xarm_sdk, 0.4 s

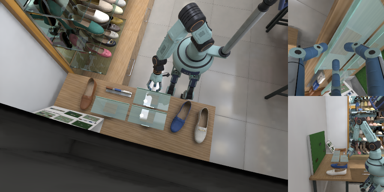R 295 -249 95, 41 0 -91, 91 -1 41, 40, tips 0 -28 146, 24 14 146, -24 14 146. Base. Camera 797 -191 1291, -33 -9 -94, -24 97 -1
arm.set_servo_cartesian([295.2, -249.2, 95.1, 155.7, 0.1, 89.5])
arm.set_gripper_position(237)
arm.move_thumb(0.0, -28.1, 146.5)
arm.move_index(24.1, 13.6, 146.5)
arm.move_middle(-24.1, 13.5, 146.5)
base.move(0.0, 0.0, 0.0)

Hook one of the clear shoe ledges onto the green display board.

arm.set_servo_cartesian([295.9, -247.9, 71.7, 155.6, 0.0, 89.4])
arm.set_gripper_position(240)
arm.move_thumb(0.0, -28.2, 146.5)
arm.move_index(24.5, 13.7, 146.6)
arm.move_middle(-24.5, 13.7, 146.6)
